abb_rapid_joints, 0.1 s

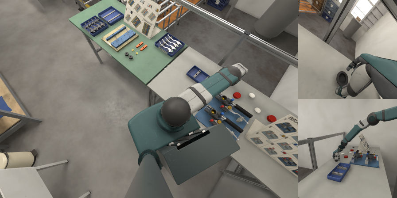R joints 81 91 42 10 0, 189 -726 27, 0 0 -100, 15 -99 0, 39, tips 16 10 125, 15 84 125, 6 43 74. Torso joints 857. Base. Head -25 68. Camera -9 148 934, 34 -16 -93, -42 -91 0
MoveAbsJ [81.1,90.6,42.2,10.3,0.2], vmax, fine, tool0;
g_MoveTo 38.7;
Set_thumb [15.6,9.8,124.6];
Set_index [15.1,83.8,125.3];
Set_middle [5.8,43.2,74.0];
Set_torso [857.4];
Set_base [0.0,0.0,0.0];
Set_head [-25.1,68.1];

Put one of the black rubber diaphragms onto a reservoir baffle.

MoveAbsJ [81.1,92.1,40.5,10.4,0.2], vmax, fine, tool0;
g_MoveTo 39.2;
Set_thumb [15.5,9.9,124.6];
Set_index [15.0,84.6,124.6];
Set_middle [5.8,43.2,74.1];
